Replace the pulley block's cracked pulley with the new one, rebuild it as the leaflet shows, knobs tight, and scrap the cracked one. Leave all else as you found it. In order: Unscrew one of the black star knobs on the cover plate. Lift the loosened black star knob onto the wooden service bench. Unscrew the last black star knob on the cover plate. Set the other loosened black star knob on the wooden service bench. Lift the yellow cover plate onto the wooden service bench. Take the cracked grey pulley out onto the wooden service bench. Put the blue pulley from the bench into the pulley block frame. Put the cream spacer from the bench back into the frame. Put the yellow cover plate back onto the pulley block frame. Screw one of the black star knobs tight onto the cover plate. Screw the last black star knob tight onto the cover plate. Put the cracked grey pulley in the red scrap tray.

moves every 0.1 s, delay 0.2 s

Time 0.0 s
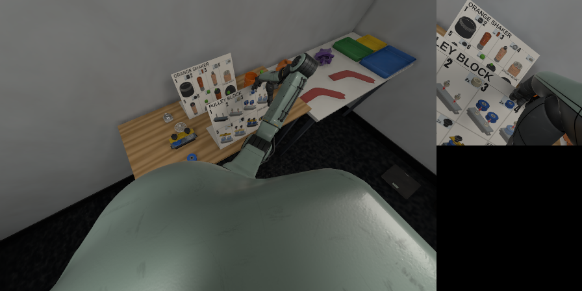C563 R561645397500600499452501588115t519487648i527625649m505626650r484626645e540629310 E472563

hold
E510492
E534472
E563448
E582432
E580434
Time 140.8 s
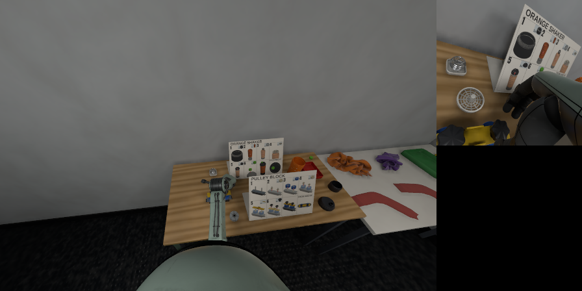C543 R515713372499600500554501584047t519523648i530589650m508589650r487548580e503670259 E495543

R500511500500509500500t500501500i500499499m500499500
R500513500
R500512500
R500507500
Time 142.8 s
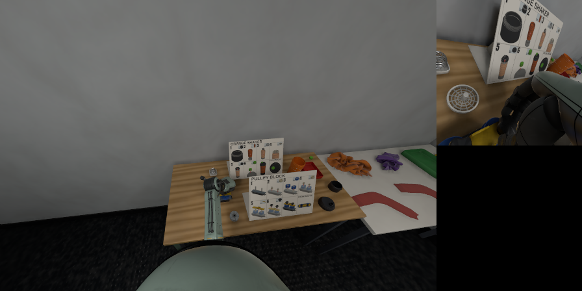C543 R515719372499600500579501561027t513532648i531577649m508580649r487549573e502669264 E495543

R502499499499517499500t513538486r500501497
R502499498499510499500t516537485m498479491r500501497
hold
Rt519536486i497490496r500501498
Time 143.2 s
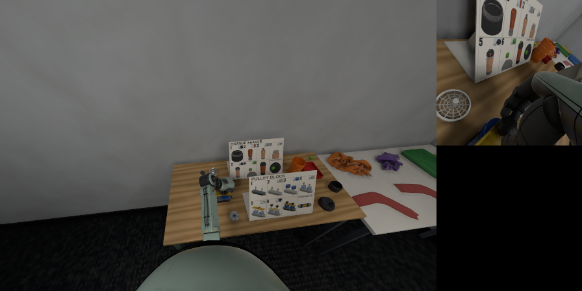C543 R515719373499600500589500547026t510533647i531575649m509581650r487550569e500668268 E495543

hold
Rt511522494i498494498m499487495
Rt500503500i500499500m500497500r500500501
R503499497t498499500i501500500m500500501
Ri500501500m499500500
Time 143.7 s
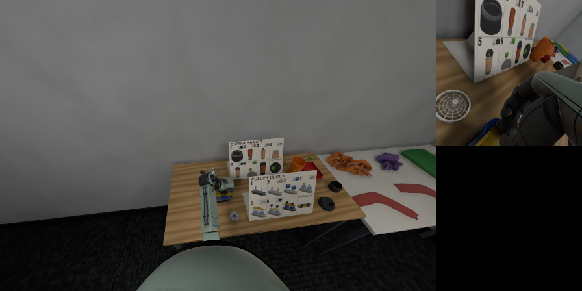C543 R515719373499600500588500547027t514533648i531576649m509582650r487551568e500668269 E495543

Rt498500499m500501499
Rt498500499i499501500m500501499
Rt498497499i499504500m500504500
Rt502492500i499510500m500507500r500498504
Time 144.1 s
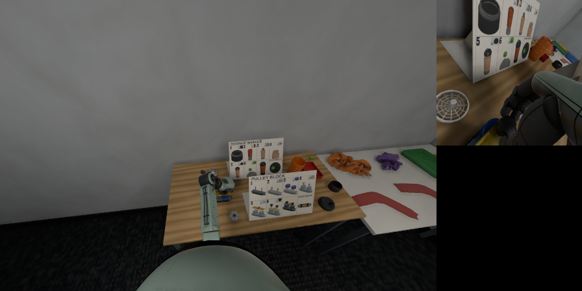C543 R515719373499600500589500545031t512530648i532578649m509583650r487551568e500668269 E495543

Rt506489501i499514501m499509500r500499506
Rt506494501m499505500r500499507
Rt504498501i500503501r500499507
Ri500499500m500499500
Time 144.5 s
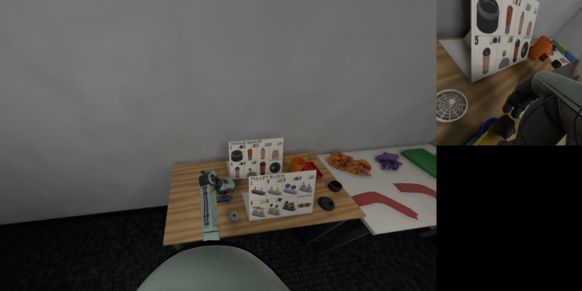C543 R515719372499600500589501545052t517520648i531592650m508592650r487549575e500668269 E495543

Rt501501500
Rt501501500r500500501
hold
hold
R500488500
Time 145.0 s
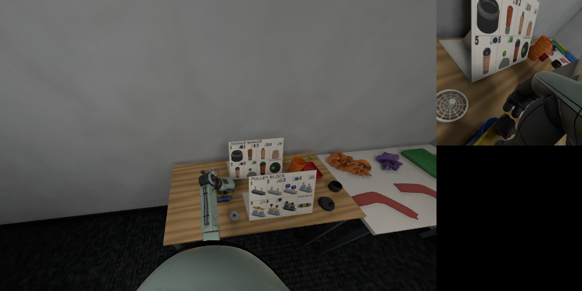C543 R515719372499600500589501545050t519521649i531591650m508591650r487548579e500668269 E495543

R501476499
R502473497500499501500
R503477493500498501500t500498500i500502500m500502500
R506487485499494500500t500494500i500505500m500505500
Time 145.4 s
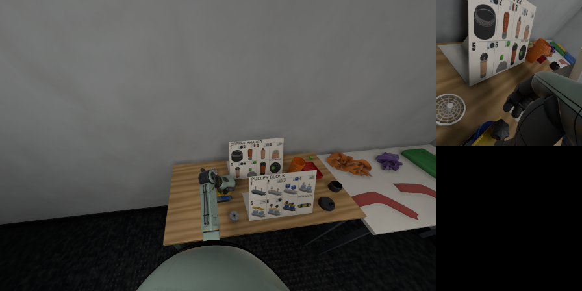C543 R515711372499600500589501546050t519522649i531591650m508591650r487548579e500668269 E495543

R510498477499490500500t500491500i500509500m500508500
R515507467500486500500t501491500i500509500m500508500
R518510460500483500500m500506500
R520511457500482500500
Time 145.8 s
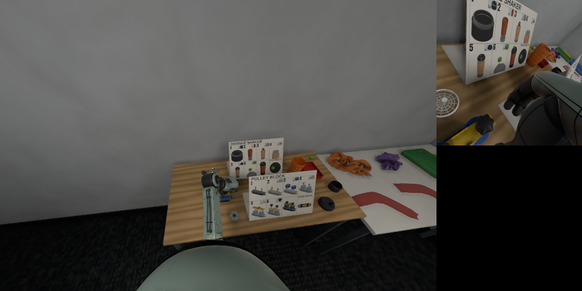C543 R521709360499600499579501561068t519512649i531600650m508600650r487548579e503671257 E495543

R518513459500483500500t500499500
R514521467501487500500
R511528477501491500500
R506529487500495499500
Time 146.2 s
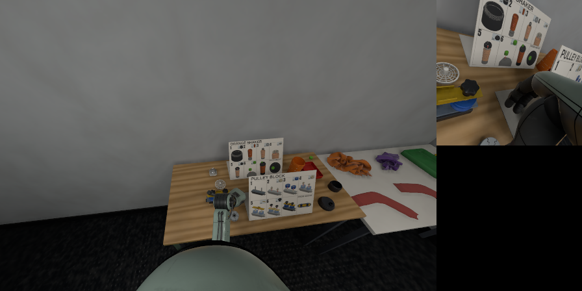C543 R527715345499600500565501576072t520511649i531602650m508602650r487548579e503671235 E495543

R502526495
R501519499500500500500
R500511500
R500505500
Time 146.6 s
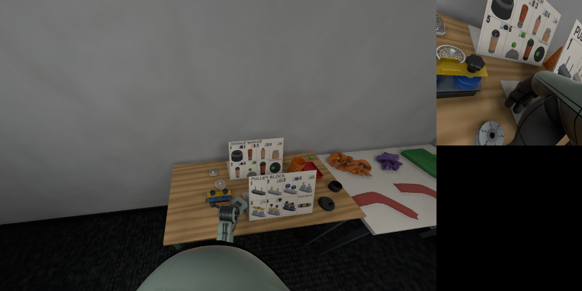C543 R529726342499600499561501579072t520511649i531602650m508602650r487548579e502671230 E495543

hold
hold
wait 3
R501500500
hold
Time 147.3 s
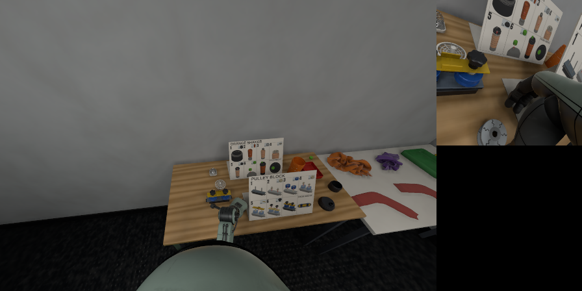C543 R529728342499600500561501579072t520511649i531602650m508602650r487548579e502671230 E495543

hold
hold
R499510499501500499500
R498520498502500498500
R498525498
